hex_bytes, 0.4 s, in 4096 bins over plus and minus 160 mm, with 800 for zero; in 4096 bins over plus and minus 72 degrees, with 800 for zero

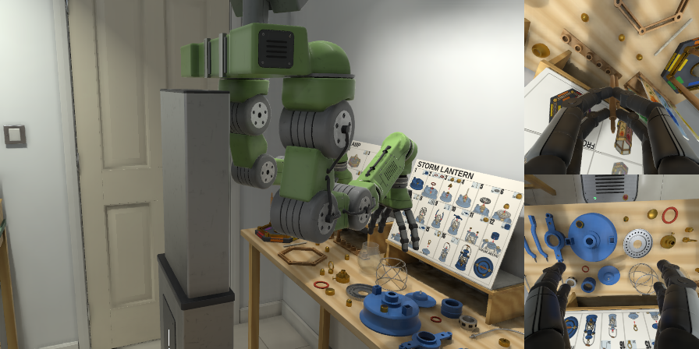R 374 416 1174, 0 100 0, -39 0 92, 126, tips 18 -74 147, 18 74 147, -18 74 147, -18 -74 147. L 314 446 1655, 12 97 23, -89 0 46, 0, tips 18 7 146, 18 -4 146, -18 -9 146, -18 14 146. Base. Camera 1431, 0 20 98, 100 -2 0

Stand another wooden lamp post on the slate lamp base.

80080080080080080000080080080080080080080080080080080080084DBDE6FD7C97F5719FFF800800800800800800800800800800800800800800800
